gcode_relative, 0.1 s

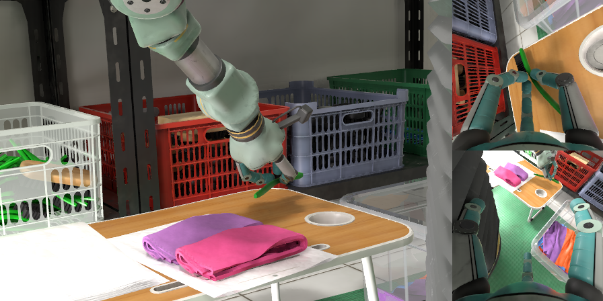R 356 -54 455, 18 87 -46, 91 -32 -25, 142, tips 0 -82 147, 71 41 147, -71 41 147. L 588 395 319, 72 -17 -67, -48 -82 -31, 8, tips 0 14 146, 6 -5 142, -11 -9 145. Camera -608 178 594, 95 24 -19, 24 -97 -5

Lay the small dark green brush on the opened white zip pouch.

T2 G91 G1 X0.0 Y0.0 Z0.0 A0.0 B0.0 C0.0 S8.3
